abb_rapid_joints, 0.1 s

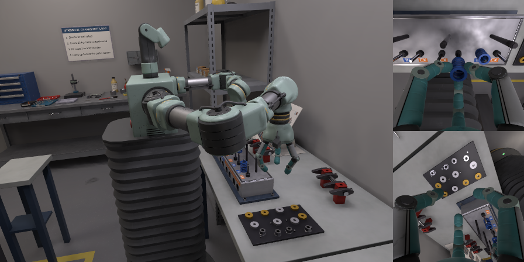R joints 102 75 -93 118 -123 118 64, 390 -396 235, 0 0 -100, -50 87 0, 59, tips 0 -38 146, 32 19 146, -32 19 146. L joints 91 3 -90 106 -124 109 8, 377 -76 185, 0 0 -100, 50 -87 0, 23, tips 0 19 146, 17 -10 145, -16 -9 145. Torso joints 453. Base. Camera 34 -1056 625, 15 93 -34, 98 -18 -6
T_ROB_R: MoveAbsJ [101.6,74.6,-93.0,117.7,-123.2,117.7,63.9], vmax, fine, tool0;
T_ROB_R: g_MoveTo 59.2;
T_ROB_R: Set_thumb [0.0,-37.9,146.4];
T_ROB_R: Set_index [32.5,18.7,146.5];
T_ROB_R: Set_middle [-32.5,18.7,146.4];
T_ROB_L: MoveAbsJ [91.3,2.6,-90.4,106.1,-124.2,108.8,8.2], vmax, fine, tool0;
T_ROB_L: g_MoveTo 22.6;
T_ROB_L: Set_thumb [0.0,19.3,146.0];
T_ROB_L: Set_index [17.2,-10.0,145.3];
T_ROB_L: Set_middle [-16.1,-9.5,145.4];
Set_torso [452.8];
Set_base [0.0,0.0,0.0];

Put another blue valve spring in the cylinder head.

T_ROB_R: g_MoveTo 59.3;
T_ROB_R: Set_index [32.8,18.8,146.5];
T_ROB_R: Set_middle [-31.9,18.8,146.2];
T_ROB_L: MoveAbsJ [90.3,2.6,-91.1,106.1,-125.0,108.1,8.6], vmax, fine, tool0;
T_ROB_L: g_MoveTo 7.7;
T_ROB_L: Set_thumb [0.0,4.1,138.7];
T_ROB_L: Set_index [0.0,2.5,134.4];
T_ROB_L: Set_middle [0.9,2.0,135.4];
